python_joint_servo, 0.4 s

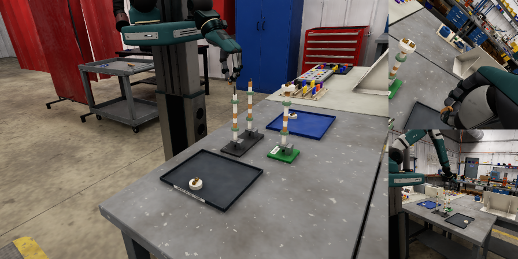R joints -72 37 118 -12 -1, 212 511 296, 1 0 -100, 30 95 1, 9, tips 15 36 124, 21 59 125, 4 60 125. Torso joints 877. Base. Camera 862 906 473, -69 -59 -42, -62 78 -8
arm.servo_j([-1.254, 0.646, 2.057, -0.213, -0.016])
arm.gripper.move(0.009)
arm.move_thumb(0.015, 0.036, 0.124)
arm.move_index(0.021, 0.059, 0.125)
arm.move_middle(0.004, 0.060, 0.125)
torso.move(0.877)
base.move(0.000, 0.000, 0.000)

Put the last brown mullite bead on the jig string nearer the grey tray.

arm.servo_j([-1.371, 0.597, 2.188, -0.287, -0.014])
arm.gripper.move(0.004)
arm.move_thumb(0.015, 0.039, 0.123)
arm.move_index(0.020, 0.056, 0.125)
arm.move_middle(0.004, 0.059, 0.125)
